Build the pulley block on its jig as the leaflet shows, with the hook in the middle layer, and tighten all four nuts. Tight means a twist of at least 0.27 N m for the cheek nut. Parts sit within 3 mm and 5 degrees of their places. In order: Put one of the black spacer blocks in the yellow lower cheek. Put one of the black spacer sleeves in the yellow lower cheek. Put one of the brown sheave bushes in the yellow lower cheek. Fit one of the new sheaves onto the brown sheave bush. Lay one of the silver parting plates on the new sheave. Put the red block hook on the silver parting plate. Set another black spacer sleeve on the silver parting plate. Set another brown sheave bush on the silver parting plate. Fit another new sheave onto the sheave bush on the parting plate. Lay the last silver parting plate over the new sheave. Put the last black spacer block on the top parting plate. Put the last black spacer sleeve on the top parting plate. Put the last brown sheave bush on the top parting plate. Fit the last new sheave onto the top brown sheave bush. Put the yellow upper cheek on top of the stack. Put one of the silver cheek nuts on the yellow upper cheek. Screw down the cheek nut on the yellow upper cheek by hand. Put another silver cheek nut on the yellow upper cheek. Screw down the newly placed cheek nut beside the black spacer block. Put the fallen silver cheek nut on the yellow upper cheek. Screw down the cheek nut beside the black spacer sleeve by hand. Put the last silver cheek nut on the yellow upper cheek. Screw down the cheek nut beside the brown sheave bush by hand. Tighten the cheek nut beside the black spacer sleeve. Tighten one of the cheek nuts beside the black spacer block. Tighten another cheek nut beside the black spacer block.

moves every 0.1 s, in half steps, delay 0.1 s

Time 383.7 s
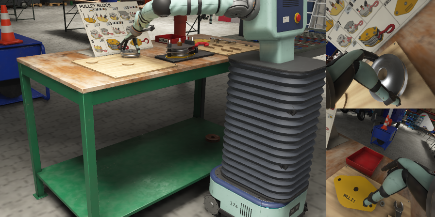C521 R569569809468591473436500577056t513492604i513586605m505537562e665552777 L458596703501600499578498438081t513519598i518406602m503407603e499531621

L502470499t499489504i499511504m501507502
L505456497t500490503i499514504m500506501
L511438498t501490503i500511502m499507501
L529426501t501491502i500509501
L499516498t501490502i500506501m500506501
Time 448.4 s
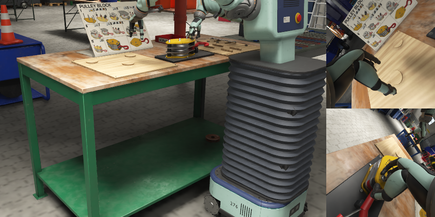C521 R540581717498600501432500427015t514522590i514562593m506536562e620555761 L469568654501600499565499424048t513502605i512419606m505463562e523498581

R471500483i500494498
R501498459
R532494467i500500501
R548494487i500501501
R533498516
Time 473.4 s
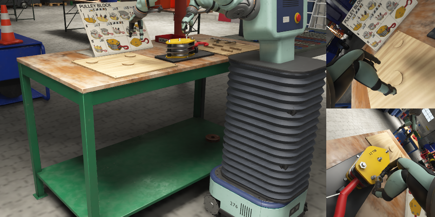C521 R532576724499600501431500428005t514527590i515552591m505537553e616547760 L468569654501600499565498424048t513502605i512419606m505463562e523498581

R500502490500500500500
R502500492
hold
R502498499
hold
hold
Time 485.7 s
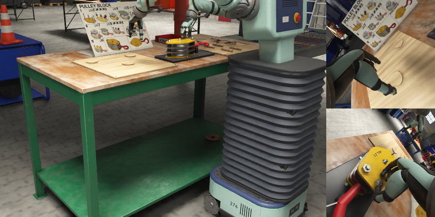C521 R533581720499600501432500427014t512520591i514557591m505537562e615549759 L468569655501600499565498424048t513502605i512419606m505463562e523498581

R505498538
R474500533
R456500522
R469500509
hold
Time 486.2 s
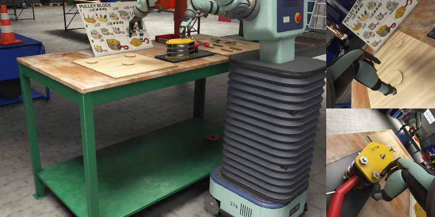C521 R529582725499600501432500427013t514522591i514557591m505537562e614549759 L468569654502600499565498424048t513502605i512419606m505463562e523498581

R504494499
Ri500501501
R502496499
hold
R503498488
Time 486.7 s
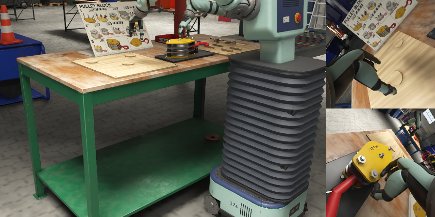C521 R529581725499600501432500427012t514522591i514557592m505537562e613548758 L468568654501600499565498424048t513502605i512419606m505463562e523498581

R508496465
R524496460
R545496476t501500500
R544496498
R519496531t503501499
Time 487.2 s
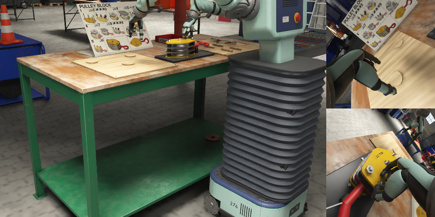C521 R534581720498600501432500427013t513521591i514557592m505537562e616549760 L468569655501600499565498424048t513502605i512419606m505463562e523498581

R491498539t501501500
R465498525
R463498500i500495498
R485496468
R515496460
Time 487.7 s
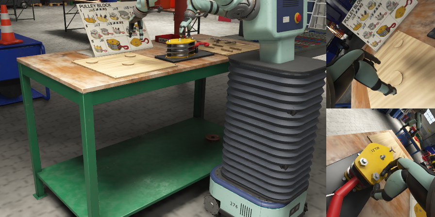C521 R529581723499600501432500427012t515522591i515557592m505537562e614548759 L468569655502600499565498424048t513502605i512419606m505463562e523498581

R545496476
R547498501t504504499i500500501
R521498532
R487500538
R460500523t499500500
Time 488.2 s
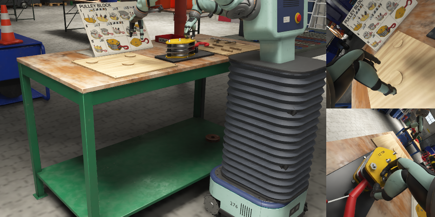C521 R535581723498600501432499427013t515522591i516559592m505537562e618549761 L469568654501600499565499424048t513502605i512419606m505463562e523498581

R456500504500502500500i499498499
R480498471i499497499
R515496462t500499500i499499499
R545496476
R548498497t505502499i500501500
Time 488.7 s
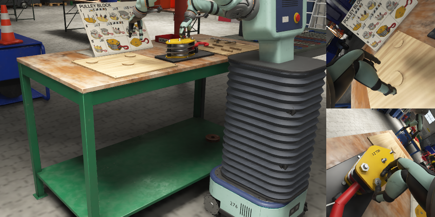C521 R531582721499600501431500427014t510520591i514557591m505537562e614548758 L468569655502600499565498424048t513502605i512419606m505463562e523498581

R522496528t504502499
R489496538
R463498526t500501500
R467500511t499500500i499496499
R501498486
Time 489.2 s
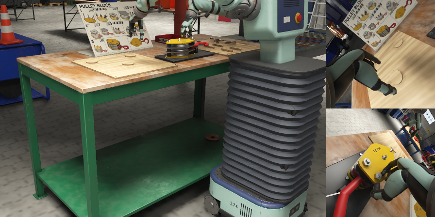C521 R531581725499600501432500427013t515522590i514559592m505537562e616549760 L468569654501600499565498424048t513502605i512419606m505463562e523498581

R522496478i500499500
hold
hold
hold
hold
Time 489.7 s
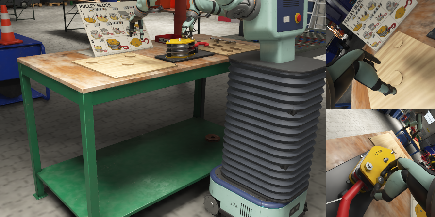C521 R533581722499600501431500427012t514522590i514557591m505537562e616549760 L469568654501600499565498424048t513502605i512419606m505463562e523498581

hold
R504488499t500497500i500502500
R504480499
R504478499i500502500
R502478499
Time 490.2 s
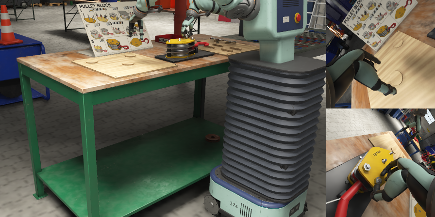C521 R532579722498600501431500427015t514520590i514559591m505537562e616548760 L468568654501600499565498424048t513502605i512419606m505463562e523498581

R502474500500502500500
R507470506500506500500
R525470518500510500500
R542474530500512500500
R549482536500512500500
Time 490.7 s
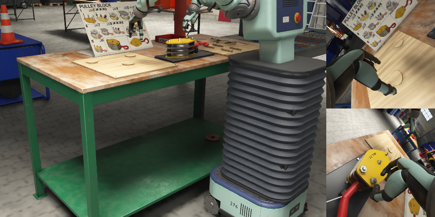C521 R536572725499600501427500431016t514519590i514559592m505537562e618544763 L468569654502600499565498424048t513502605i512419606m505463562e523498581

R551490539500510500500
R551490539500508500500
R551490537498508500500
R555490538499508498500e552504524
R560490541500508498500
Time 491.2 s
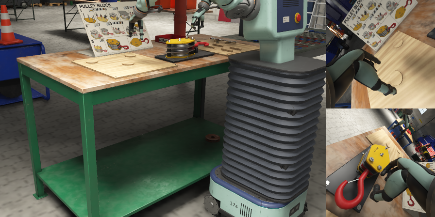C521 R549570735498600501421499439016t514519590i514559592m505537562e632543772 L468569654501600499565498424048t513502605i512419606m505463562e523498581

R562492541500508500500
R562494541500508500500
R557496538500510498500
R553496535499510498500
R551498535499510498500
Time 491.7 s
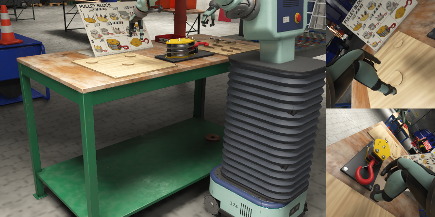C521 R565569746498600501416499446016t514519590i514559592m505537562e650543778 L468568654501600499565498424048t513502605i512419606m505463562e523498581

R550498534500510500500
R551498535500508500500
R552498533500508498500
R550498530500510498500
R552498531500512500500
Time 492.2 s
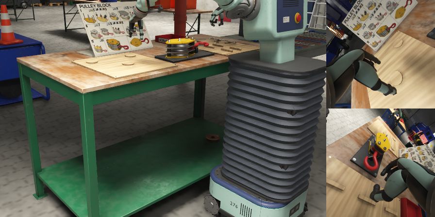C521 R579569755499600501411499454016t514519590i514559592m505537562e667541780 L468568654501600499565498424048t513502605i512419606m505463562e523498581

R567502538500514500500
R583506548500516500500
R589508550498516500500e594482475
R586508547499516498500e591480470
R577510541500516498500
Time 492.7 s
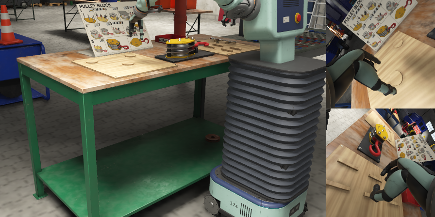C521 R602571768498600501405499469016t514519590i514559592m505537562e695536774 L469568654501600499565498424048t513502605i512419606m505463562e523498581

R570512535500514498500
R561510531500512498500
R551508526500510500500
R532504514500506500500
hold
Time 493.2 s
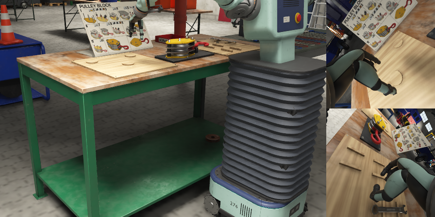C521 R617574776499600501402499479016t514519590i514559592m505537562e709528766 L469568654501600499565498424048t513502605i512419606m505463562e523498581

hold
hold
B497500500
B489500500
R505496497 B477500499
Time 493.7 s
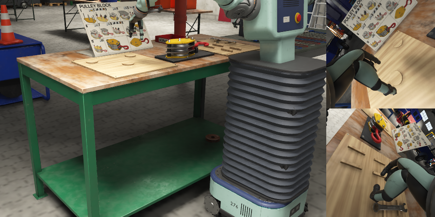C521 R617574776499600501402500479016t514519590i514559592m505537562e710528766 L469569654502600499565498424048t513502605i512419606m505463562e523498581

B465500499
B455500499
B448501499
B442501498
B438500498
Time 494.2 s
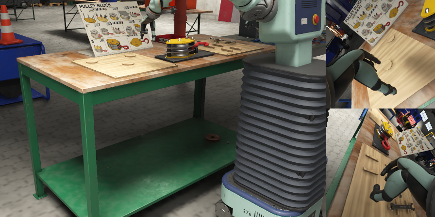C521 R635574755499600502402499479016t514519590i514559592m505537562e728527744 L486568634501600499564498423048t513502605i512419606m505463562e541498560

B437500498
B438501499
B441500499
B448500498
B456501498
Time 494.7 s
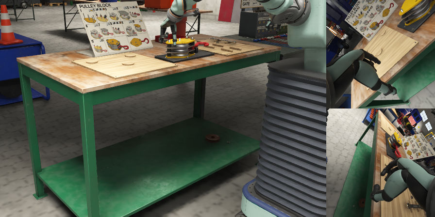C521 R657573729499600502402499480016t514519590i514559592m505537562e749528719 L508568609501600499564499423048t513502605i512419606m505463562e561498536

B466500499
B478500500
B490500500
hold
hold
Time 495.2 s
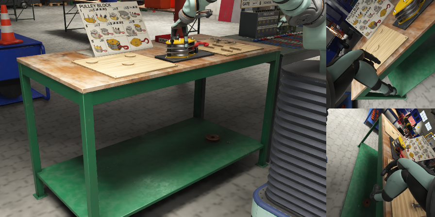C521 R664573721499600502402499480016t514519590i514559592m505537562e756528710 L514568601501600499564499423048t513502605i512419606m505463562e567498528

hold
hold
hold
hold
hold
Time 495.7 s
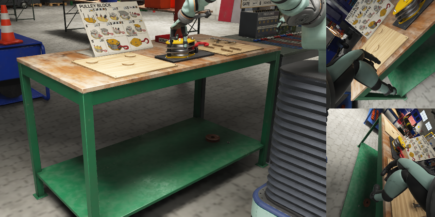C521 R664574721499600502402499480016t514519590i514559592m505537562e756528710 L514568602501600499564498423048t513502605i512419606m505463562e568498528

hold
R511514505500508500500t499495500i499505500 L510506509
R523530507500518500500t497490501i498510500 L520514513
R527538508500522500500t499486506i499515506 L525516516
R528542511500522500500t499485511i499517513 L526518520
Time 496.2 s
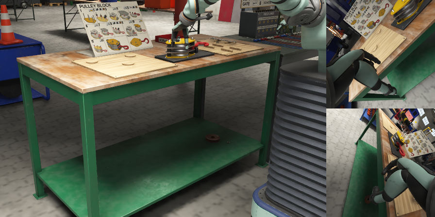C521 R666579723499600501401499489026t512513591i513566592m505537562e758527709 L516571604501600499564498423048t513502605i512419606m505463562e567499528

R532546514500524500500t501484512i500517512 L531522524
R534550514500526500500t503485507i501512506 L533524526
R536554513502528500500t501489502i501507500 L534528529
R540558512502530500500t499494500 L536530531
R541560508500532498500 L538528530
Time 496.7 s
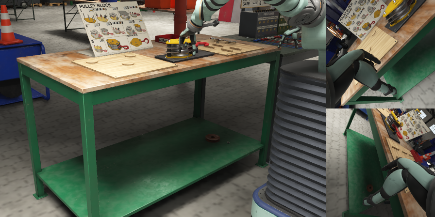C521 R677595727499600501401499517058t514491603i513587605m505537562e764524704 L526579613501600499564498423048t513502605i512419606m505463562e562503532

R540562503500534500500t499499500 L540528530
R541566501502534500500 L540530532
R539566499502534499500 L539532534
R532554495500530498500 L541534534
R525540491500524500500 L541536534
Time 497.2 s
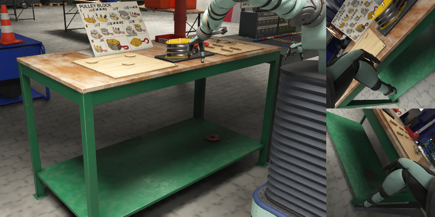C521 R687613727500600501411500546059t513490603i513587605m505537562e769533699 L537589622501600499564498423048t513502605i512419606m505463562e555512537

R521534490502520500500 L539534534
R521534490502520499500 L539532534500502500500
R521534489500520498500 L539530534
R522534487500520500500 L538530531
R524536485502520500500 L536528529
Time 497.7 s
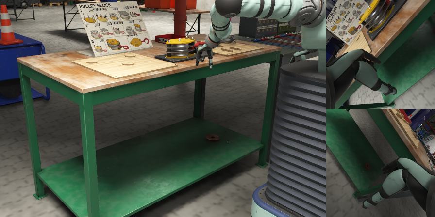C521 R693623724501600501422500563059t513490603i513587605m505537562e774547690 L547599632501600499563498422048t513502605i512419606m505463562e549525545

R524538485502520500500 L535524527
R526538486500520500500 L529522523500500502500e488534534
R526536486500520498500 L526520520
R526536486500520498500 L524518520
R528538486500520500500 L521516517
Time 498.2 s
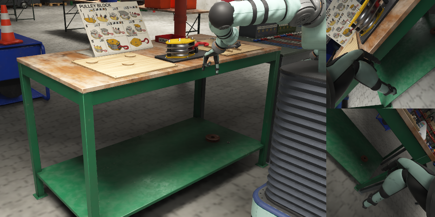C521 R699633721501600501434500575059t513490603i513587605m505537562e776558680 L555605638501600498563498422048t513502605i512419606m505463562e547534552

R528538484500520500500 L512508509
R529536482500520500500
R527536480502520500500
R528538478502522499500
R527538480500522498500
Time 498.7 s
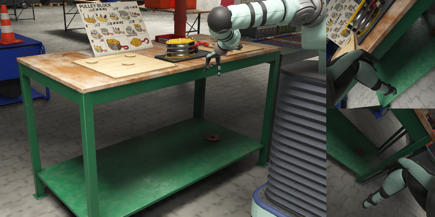C521 R707645716501600501450500587059t513490603i513587605m505537562e777568665 L557607640501600498563498422048t513502605i512419606m505463562e546538555

R527538482500520500500
R527536480500520500500
R527536482500520500500
R526534484500520500500
R528534484500520500500
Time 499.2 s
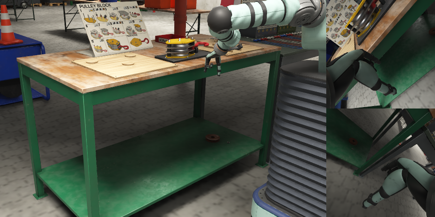C521 R714656711501600500468500595059t513490603i513587605m505537562e774577651 L557607640501600498563498422048t513502605i512419606m505463562e546538555

R526534486500520500500
R524534485500520498500
R524534485502520499500
R524532485502520500500
R523532483500520500500
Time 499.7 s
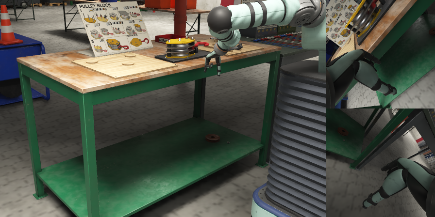C521 R721666707501600500487500599059t513490603i513587605m505537562e768583639 L557607640501600498563498422048t513502605i512419606m505463562e546538555

R521534482500520500500
R528542478500526500500
R535552471500534498500
R536556467500536498500e444526458
R534554469500534500500e447524471
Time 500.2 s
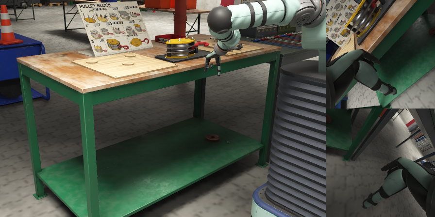C521 R728679700501600500513500599059t513490603i513587605m505537562e758590628 L557607640501600498563498422048t513502605i512419606m505463562e546538555

R530550470500532500500e457520484
R525548471500532498500e468518497
R525546473500530498500e474516504
R520540476500526500500e476514507
R513522487500514500500e485508505
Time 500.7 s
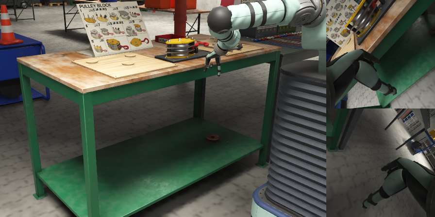C521 R736693692501600499542500591059t513490603i513587605m505537562e747595625 L557607640501600498563498422048t513502605i512419606m505463562e546538555

Re496502501
R500498498
hold
hold
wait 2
R509514490500510500500e494504507 L500496498
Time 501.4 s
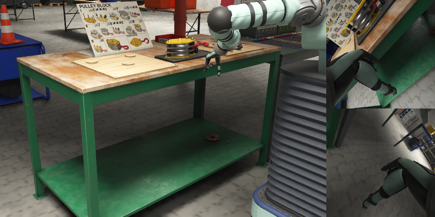C521 R736695691501600499545500589059t513490603i513587605m505537562e745596625 L557607640501600498563498422048t513502605i512419606m505463562e546538555

R517530481500520500500e487510513 L501496496
R517532479500522500500e486510515
R513528480500520500500e488510516 L500496498
R508514485500512500500e494506509
R503502495
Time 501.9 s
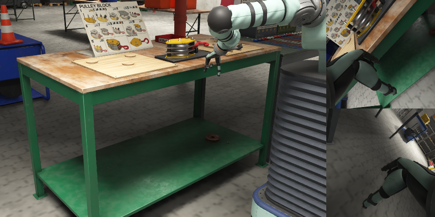C521 R740702686501600499559500581059t513490603i513587605m505537562e742598629 L556607639501600498563498422048t513502605i512419606m505463562e546537555

hold
R500498500
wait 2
R502500500 L502500500
R502508499e508506508 L500508498498500500500e500518498
R503518497e516516512 L500518498e499532494
